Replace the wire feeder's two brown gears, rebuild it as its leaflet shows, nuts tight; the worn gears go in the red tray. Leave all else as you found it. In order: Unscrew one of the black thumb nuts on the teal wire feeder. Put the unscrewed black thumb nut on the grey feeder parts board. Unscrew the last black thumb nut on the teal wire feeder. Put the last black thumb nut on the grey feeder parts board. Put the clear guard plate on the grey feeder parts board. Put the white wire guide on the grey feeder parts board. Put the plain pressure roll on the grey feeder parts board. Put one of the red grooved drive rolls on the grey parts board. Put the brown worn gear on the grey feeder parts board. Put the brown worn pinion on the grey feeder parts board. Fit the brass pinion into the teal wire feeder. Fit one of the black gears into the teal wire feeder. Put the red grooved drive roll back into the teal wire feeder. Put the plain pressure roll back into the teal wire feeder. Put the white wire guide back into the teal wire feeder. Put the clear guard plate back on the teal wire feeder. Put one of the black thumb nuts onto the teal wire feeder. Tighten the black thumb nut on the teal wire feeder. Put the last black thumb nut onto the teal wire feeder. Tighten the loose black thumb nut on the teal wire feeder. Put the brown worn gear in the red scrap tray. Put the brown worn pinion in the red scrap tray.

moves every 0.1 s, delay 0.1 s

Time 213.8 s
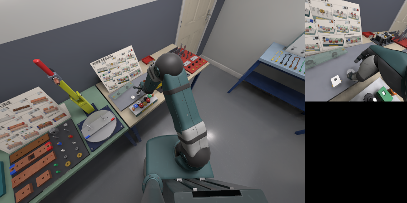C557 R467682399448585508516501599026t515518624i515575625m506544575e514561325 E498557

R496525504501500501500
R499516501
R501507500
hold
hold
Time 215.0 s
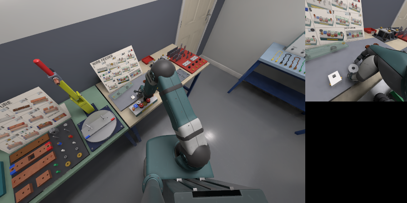C557 R466695401447584509516500599026t515518624i515575625m506544575e510573333 E498557

hold
hold
Rt500505500i500495500
hold
Rt500505500i500495500
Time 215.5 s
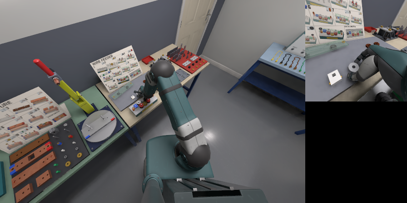C557 R466696401447584508516501599022t515521624i515573625m506544574e510574333 E498557

Rt500504500i499500500
Rt500500499i500499500
Rt500504499i501494499m500500499
Rt501509498i502488498m500500497
Rt501513498i502486497
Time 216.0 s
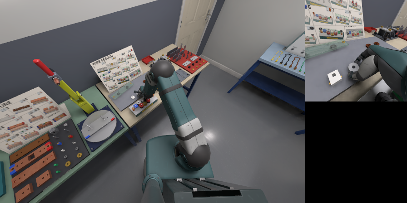C557 R466696401447584508516501599018t515523624i515570625m507544574e510574333 E498557

Ri501488497m500500497
Rt501513497i501488497m500500497
Rm500500497
Rm500500497
Rm500500497
hold
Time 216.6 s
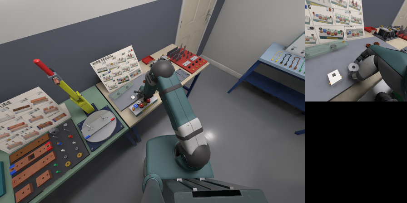C557 R466696401447584508516501599017t515524624i515569625m507544567e510574333 E498557

Rm500500497
R501498500
R501494500m500500497
R500487500
R500480500
R502472499m500501499
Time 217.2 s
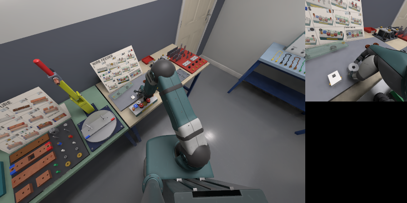C557 R466693401447584508516501599017t515524624i515569625m507544563e510572332 E498557

R505467495500500500500
R510468491500501500500
R515474486
R520483480500501500500
R525491474500502500500
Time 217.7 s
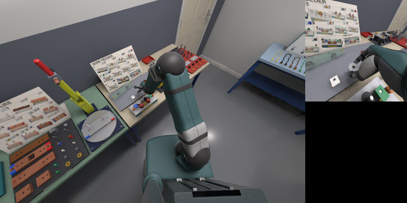C557 R472677396447584509518500598017t515524624i515569625m507545563e517556322 E498557

R527498472500503500500
R525502474499503500500
R519504480
R511506488500501500500
R505505494
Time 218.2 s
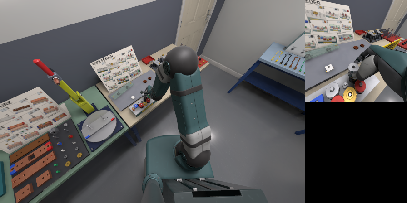C557 R484677383448584512522500598017t515524624i515569625m507545563e521552319 E498557

hold
hold
R500500500
hold
hold
R500502500
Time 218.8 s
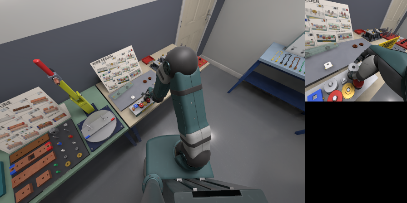C557 R485678382448584512522500597017t515524624i515569625m507545563e521552319 E498557

R500504500
R500504500
R500504500
R500505500
R500507500
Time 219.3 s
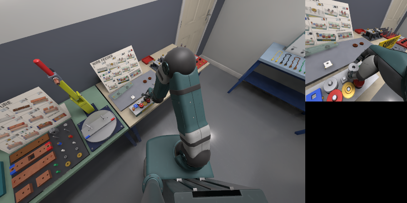C557 R485680382448584512522500597017t515524624i515569625m507545563e520554321 E498557

R500509500
R500509500
R500508500
R500507500
R500505500
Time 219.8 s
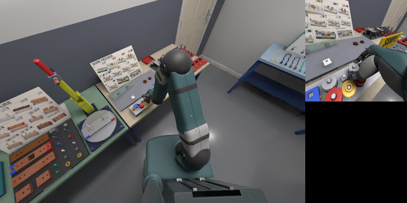C557 R485685382448584512522500598018t515524624i515569625m507545563e519557324 E498557

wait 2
Rt500506499i501494499
Rt500499500i500499500
Rt500498500i500502500
Rt500496500i500504500
Rt500496500i500504500
Rt500497500m500500501
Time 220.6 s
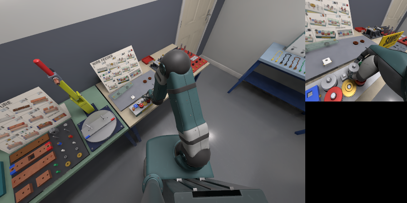C557 R485685382448584512522500598023t515520624i515573625m507545563e518558324 E498557

Ri500502500m500499505
Rm500498507
Rm500498507
Rm500500506
Rm500501504
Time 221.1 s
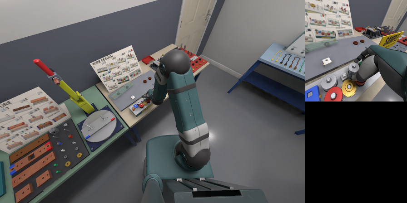C557 R485685382448584512522500598025t515519624i515575625m507543571e518558324 E498557

Rm500501503
hold
hold
R500494500
R500488500
R500484500
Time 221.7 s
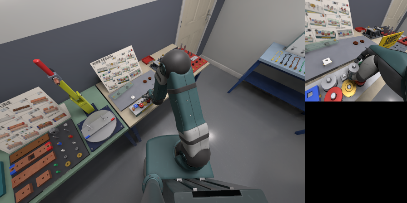C557 R485684382448584512522500597025t515519624i515575625m507544574e519556322 E498557

R500482500
R495485501500499500500
R489490503500497499500i500499500
R488495504501494496500t500504500i500495500m500500499
R489497503502492494500t500500501i500499500m499500500
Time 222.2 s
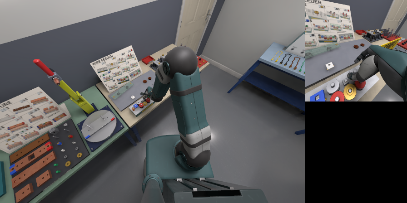C557 R482676383449585510519500598025t515519624i515574625m507544574e520552318 E498557

R489498503503490492500t500500501
R489498503503488490500t500499500m500500501
R488498503503487490500
R487498503503487490500
R487499503503487490500
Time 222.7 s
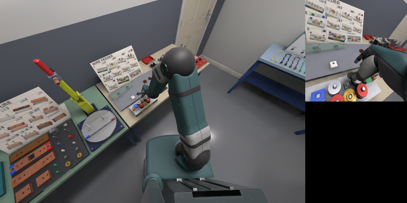C557 R477676385461592506500493600024t515520625i515574625m506544574e518552317 E498557

R486499503503487490500
R484499503503487490500
R483499503503486490500
R483500503503486490500
R484500503503486490500
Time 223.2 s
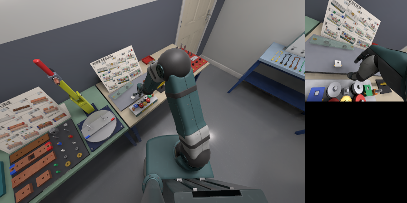C557 R469676387480598504470490595024t515520624i515574625m506544574e514553317 E498557

R485501503503486490500
R485501503503486490500
R486502502503486490500
R487504502503486490500
R488505502503485490500
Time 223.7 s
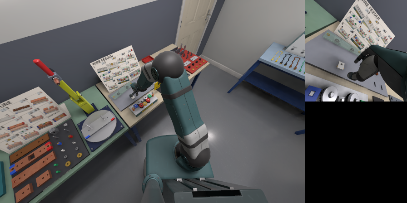C557 R462677388499600507444494583024t515520624i515574625m506544574e510556318 E498557

R489506501503486490500
R489508501502488492500
R489512502502492495500
R489521502501495498500
R490527502
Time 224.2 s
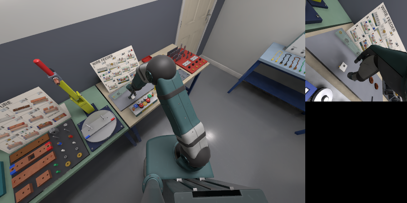C557 R457681390511599512428500569024t515520624i515574625m506544574e506560320 E498557

R494523501
R498515499
R500507499
hold
R500500500
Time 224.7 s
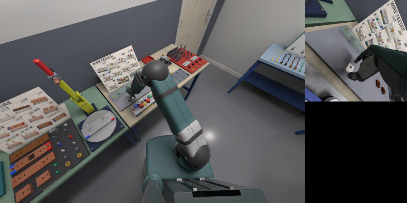C557 R454691390511599512427500568024t515520624i515574625m506544574e502568324 E498557

hold
hold
hold
R500505501
R500510502
R500511501
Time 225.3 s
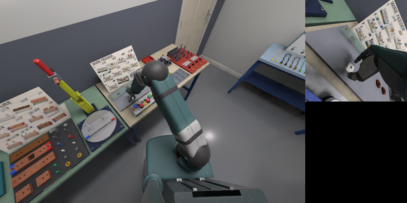C557 R454693390511599512427500568024t515520624i515574625m506544574e502569325 E498557

R501509500
R500505500
hold
R500500500
Rt500505500i500495500
